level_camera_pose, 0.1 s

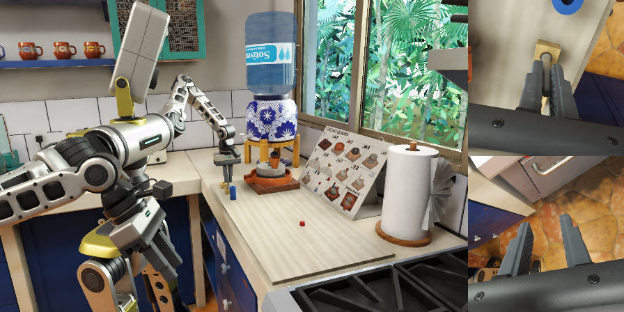R -123 335 484, 50 87 -3, -5 0 -100, 31. L -41 455 1273, 0 100 0, -95 0 -30, 9. Base. Camera 531, -1 27 96, 100 4 0
R469584371550587497495500400031 L490614568500600500405500470009 B500500500

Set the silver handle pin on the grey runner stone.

L489612568500600500405500470000
